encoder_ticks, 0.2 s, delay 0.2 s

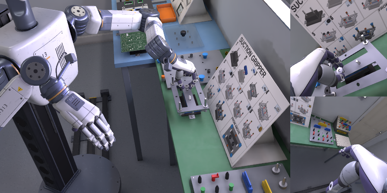R joints 89 63 -55 123 77 -99 54, 478 -262 1129, 0 0 -100, 100 0 0, 96, tips 15 -12 123, 21 106 124, 4 106 125, -13 107 122, -28 104 102. L joints 59 53 -63 119 37 -101 89, 530 272 905, 0 0 -100, -81 -59 0, 15, tips 15 -32 124, 24 -61 125, 6 -64 124, -10 -41 61, -22 -40 55. Torso joints 656. Base. Camera 934 -709 1754, -40 65 -64, 89 45 -10
3059,2766,1426,3448,2918,921,2658,96,15,-12,123,21,106,124,4,106,125,-13,107,122,-28,104,102,2719,2654,1333,3399,2472,899,3057,15,15,-32,124,24,-61,125,6,-64,124,-10,-41,61,-22,-40,55,656,0,0,2048

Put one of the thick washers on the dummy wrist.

3060,2766,1426,3447,2918,921,2659,96,15,-12,123,21,106,124,4,106,125,-13,107,122,-28,104,102,2709,2654,1328,3396,2462,909,3060,0,16,-39,122,23,-56,124,6,-62,124,-10,-42,57,-21,-41,53,656,0,0,2048
